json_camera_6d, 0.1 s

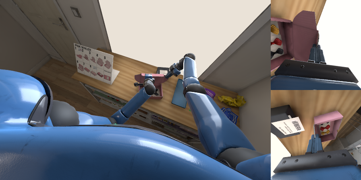R 277 -117 865, -47 47 74, -5 83 -56, 2. L 96 -117 804, 4 -51 86, 2 -86 -51, 2. Camera 874, 0 -47 -88
{"right": {"position": [0.277, -0.117, 0.865], "rotation": [0.881, 0.301, 0.365, -0.051, 0.827, -0.559], "gripper": 0.002}, "left": {"position": [0.096, -0.117, 0.804], "rotation": [-0.999, -0.039, 0.023, 0.022, -0.861, -0.508], "gripper": 0.002}}

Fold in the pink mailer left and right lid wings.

{"right": {"position": [0.277, -0.117, 0.866], "rotation": [0.881, 0.305, 0.363, -0.051, 0.823, -0.566], "gripper": 0.000}, "left": {"position": [0.095, -0.113, 0.808], "rotation": [-0.999, -0.040, 0.019, 0.022, -0.813, -0.582], "gripper": 0.000}}
